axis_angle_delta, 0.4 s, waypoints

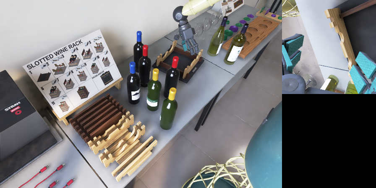R 690 -412 988, -51 -3 -86, 74 -53 -41, 101. Base. Camera 276 491 1708, 43 -46 -77, -73 -68 0

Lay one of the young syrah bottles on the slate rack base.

position: 1.1 3.8 1.4; rotation: -0.24 0.61 -0.76 26.0; gripper: 10.1
base: 0.0 0.0 0.0
